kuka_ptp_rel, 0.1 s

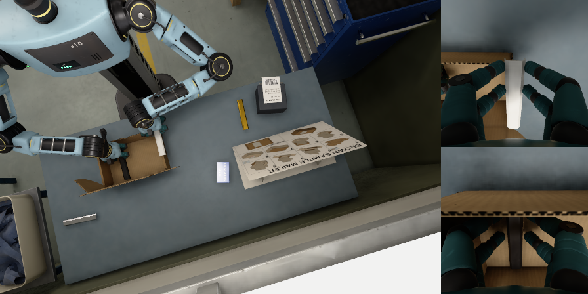R joints 44 30 -73 108 -130 93 161, 377 -69 28, 1 0 -100, 0 100 0, 27, tips 18 -22 131, 19 21 131, -19 22 131, -19 -22 131. L joints 47 45 -65 130 63 -102 -15, 337 130 123, 1 0 -100, 1 100 0, 22, tips 19 19 130, 19 -19 131, -19 -19 131, -19 19 131. Torso joints 737. Base. Camera 601 321 1110, -12 4 -99, 28 96 0

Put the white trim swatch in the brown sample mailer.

R: PTP_REL {A1 1.43, A2 0.12, A3 1.65, A4 2.02, A5 2.13, A6 2.79, A7 0.85}
R: GRIP(29.2)
R: SET_thumb({thumb_x 0.0, thumb_y -0.9, thumb_z 0.0})
L: PTP_REL {A1 0.85, A2 -2.79, A3 -0.70, A4 -2.69, A5 -0.49, A6 -0.18, A7 0.06}
L: GRIP(6.7)
